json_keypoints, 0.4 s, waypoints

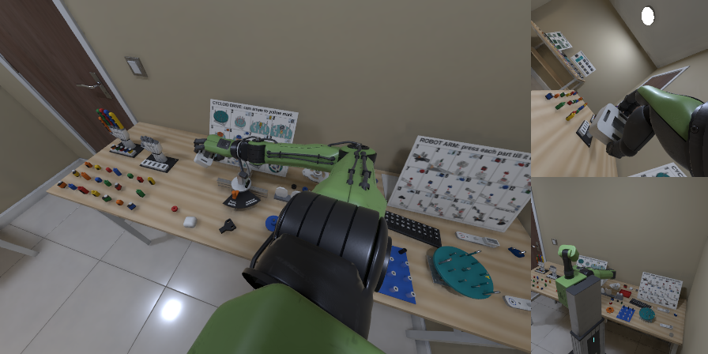R 545 -369 211, 72 -3 -69, 65 38 66, 53, tips 15 12 124, 24 80 126, 6 80 125, -10 44 56. Base. Head -58 50. Camera 91 -65 669, 34 -54 -77, -85 -53 0
{"arm": {"points": [458.1, -365.9, 294.6, 520.7, -383.0, 187.2, 568.5, -355.4, 235.7], "thumb": [15.3, 12.0, 124.1], "index": [23.8, 80.4, 125.6], "middle": [6.3, 80.5, 125.2], "ring": [-10.1, 43.5, 55.9]}, "base": [0.0, 0.0, 0.000], "head": [-1.011, 0.873]}

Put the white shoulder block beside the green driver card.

{"arm": {"points": [440.5, -415.2, 294.4, 492.8, -429.2, 183.4, 525.4, -387.4, 209.1], "thumb": [15.8, 24.8, 122.7], "index": [22.7, 73.9, 125.4], "middle": [6.5, 75.1, 124.3], "ring": [-10.1, 43.6, 55.9]}}
